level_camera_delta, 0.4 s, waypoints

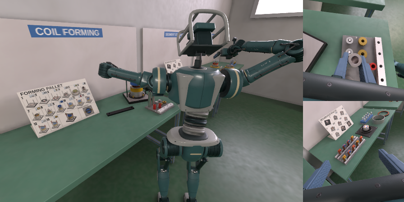R 571 155 1157, -2 47 88, 100 0 3, 110. L 27 460 1135, 50 76 41, 64 0 -77, 24. Base. Camera 599, 1 43 90, 100 -2 0

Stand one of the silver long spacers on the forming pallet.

R500500500 L500484500500500500476
